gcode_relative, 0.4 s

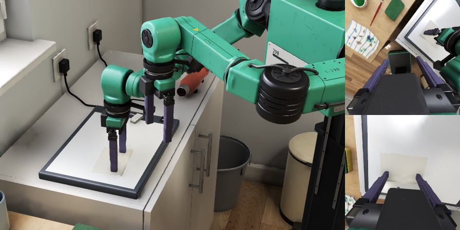R 477 -240 35, 1 0 -100, -62 -79 0, 79. L 442 -84 204, 0 0 -100, 0 -100 0, 80. Camera 969 920 896, -42 -75 -50, -88 47 3

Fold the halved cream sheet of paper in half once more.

T1 G91 G1 X-0.8 Y1.2 Z1.9 A-0.3 B0.1 C-0.1 S64.6
T2 G91 G1 X0.3 Y-0.1 Z-0.2
